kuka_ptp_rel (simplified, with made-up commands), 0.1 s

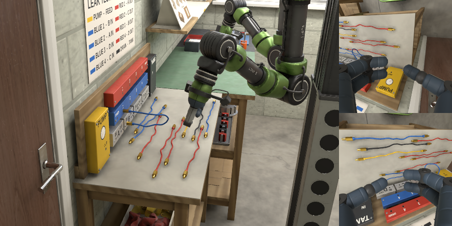R joints 43 -13 138 -2 -99 -136, 330 -386 1139, 23 38 -90, -17 92 34, 24, tips 0 -21 130, 12 20 131, -12 20 131. L joints 45 -12 137 -1 -100 -136, 330 380 1144, 23 -37 -90, 16 93 -34, 24, tips 0 21 130, 12 -20 130, -12 -20 131. Torso joints 837. Base. Camera 184 1411 1614, 18 -90 -40, -98 -21 2

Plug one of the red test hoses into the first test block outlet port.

R: PTP_REL {A1 0.46, A2 0.25, A3 -0.38, A4 0.28, A5 0.05, A6 -0.33}
R: GRIP(24.5)
L: PTP_REL {A1 -0.45, A2 -0.25, A3 0.39, A4 -0.28, A5 -0.05, A6 0.32}
L: GRIP(24.3)
SET_base({forward 0.1, left 0.8, turn_left 0.00})
